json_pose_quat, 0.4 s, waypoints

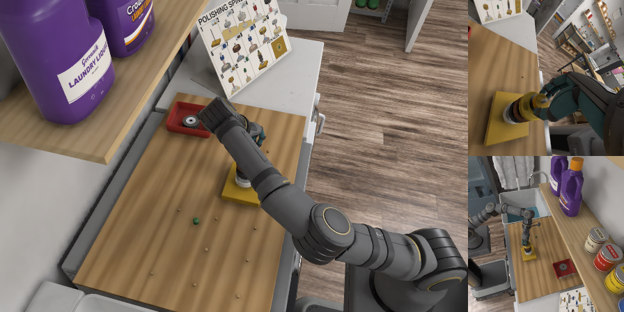R 484 -223 181, 0 0 -100, -62 -79 0, 25, tips 11 20 104, 20 57 105, 5 57 105. Base. Camera 391 407 902, 13 -63 -76, -97 -23 3
{"arm": {"position": [0.484, -0.223, 0.181], "rotation": [0.001, -0.945, 0.326, -0.002], "gripper": 0.025, "thumb": [0.011, 0.020, 0.104], "index": [0.020, 0.057, 0.105], "middle": [0.005, 0.057, 0.105]}, "base": [0.000, 0.000, 0.000]}

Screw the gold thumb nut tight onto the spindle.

{"arm": {"position": [0.483, -0.223, 0.183], "rotation": [0.000, -0.915, 0.404, -0.002], "gripper": 0.010, "thumb": [0.015, 0.034, 0.101], "index": [0.019, 0.050, 0.103], "middle": [0.005, 0.052, 0.103]}}
